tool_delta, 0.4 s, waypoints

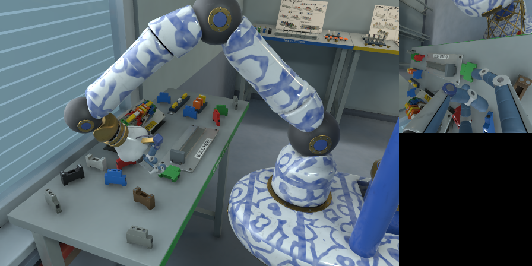R -89 462 662, 55 72 43, -54 70 -47, 33, tips 0 28 103, 19 11 147, -19 12 147. Base. Camera 551, 2 49 87, 100 -4 0

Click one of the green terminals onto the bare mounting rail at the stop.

R490499503535472479499t500500500i501500499m500500500 B500500500
